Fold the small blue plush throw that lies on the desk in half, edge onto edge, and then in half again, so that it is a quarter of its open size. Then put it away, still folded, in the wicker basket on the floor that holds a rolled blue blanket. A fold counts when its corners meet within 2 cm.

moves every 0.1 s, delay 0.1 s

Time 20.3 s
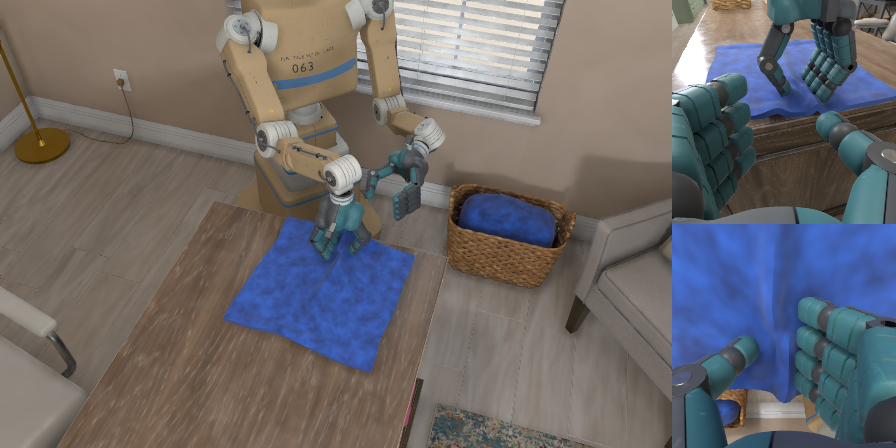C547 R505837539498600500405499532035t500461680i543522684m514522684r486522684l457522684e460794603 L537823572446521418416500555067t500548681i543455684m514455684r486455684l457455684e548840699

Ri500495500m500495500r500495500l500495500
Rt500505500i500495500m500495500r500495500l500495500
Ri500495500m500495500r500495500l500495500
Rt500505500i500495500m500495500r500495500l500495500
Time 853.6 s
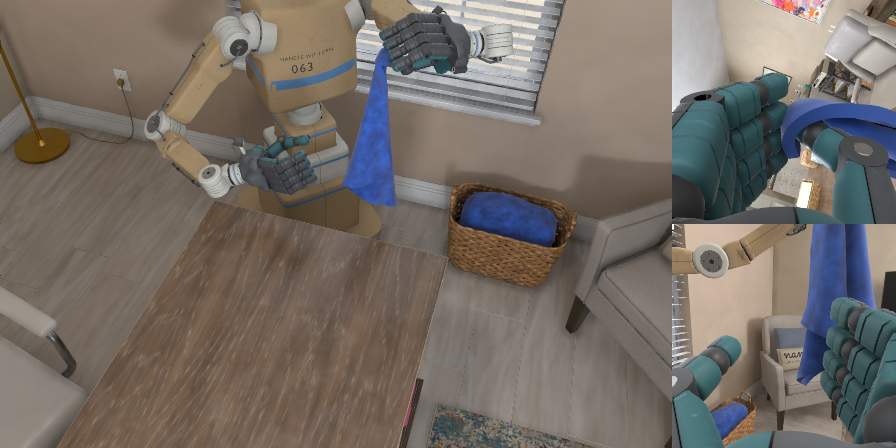C547 R479795584595469507507499400087t500442680i543554683m514554683r486554683l457554683e368821647 L535699562406490466479593529000t500518681i543494684m514494684r486494684l457494684e574747653

hold
hold
hold
hold
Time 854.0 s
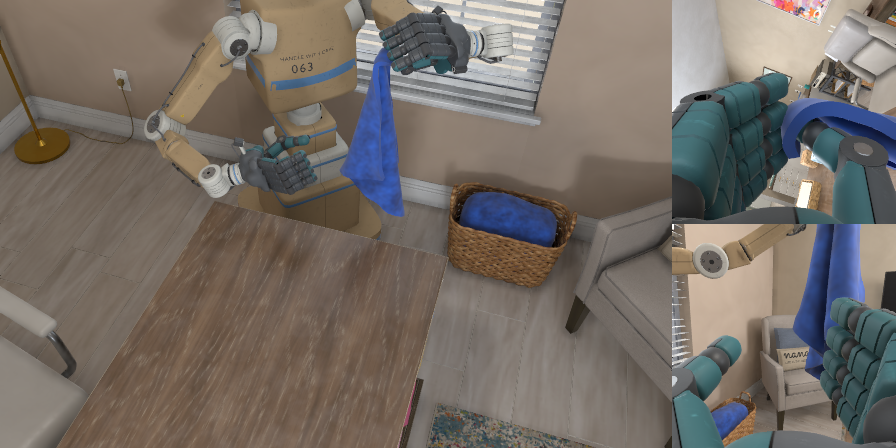C547 R479795584595469507507499400087t500442680i543554683m514554683r486554683l457554683e368821647 L535699562406490466479593529000t500518681i543494684m514494684r486494684l457494684e574747653

hold
hold
hold
hold
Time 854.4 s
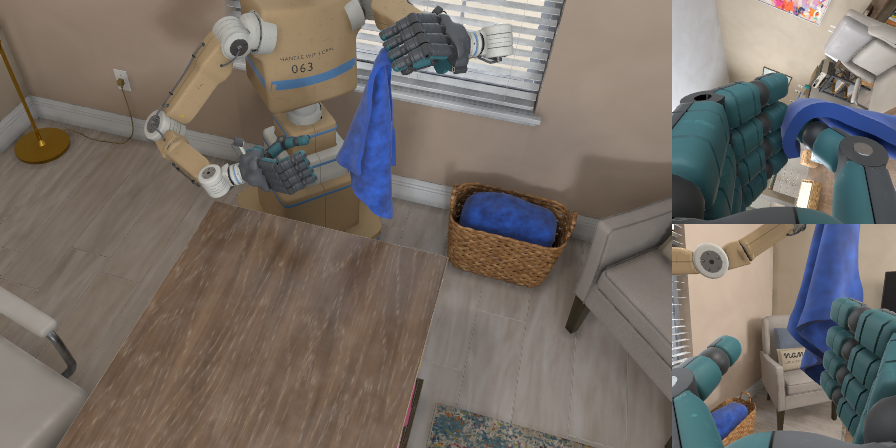C547 R479795584595469507507499400087t500442680i543554683m514554683r486554683l457554683e368821647 L535699562406490467479593529000t500518681i543494684m514494684r486494684l457494684e574747653

hold
hold
hold
hold
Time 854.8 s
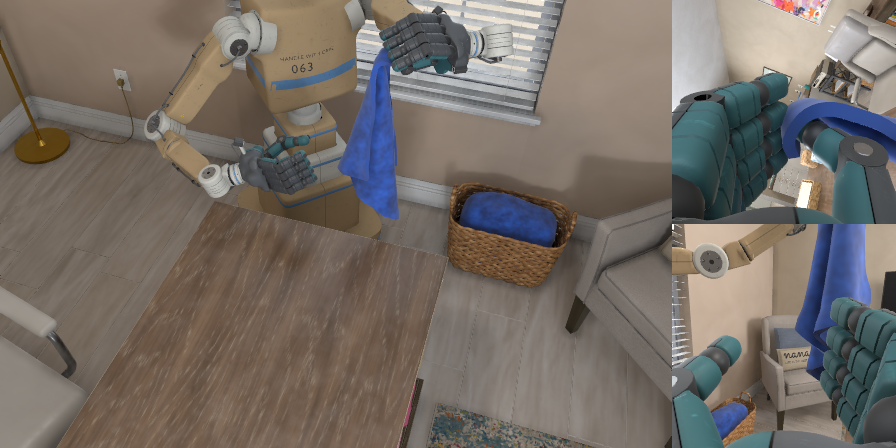C547 R479795584595469507507499400087t500442680i543554683m514554683r486554683l457554683e368821647 L535699562406490466479593529000t500518681i543494684m514494684r486494684l457494684e574747653

hold
hold
hold
hold
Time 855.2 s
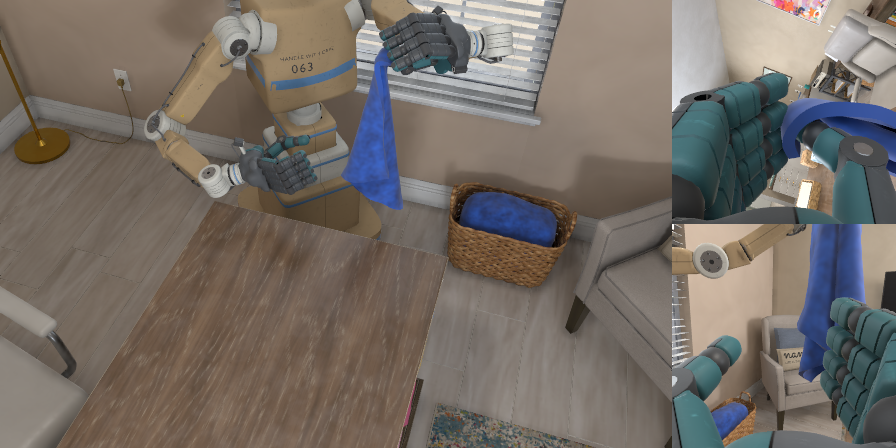C547 R479795584595469507507499400087t500442680i543554683m514554683r486554683l457554683e368821647 L535699562406490466479593529000t500518681i543494684m514494684r486494684l457494684e574747653

hold
hold
hold
hold
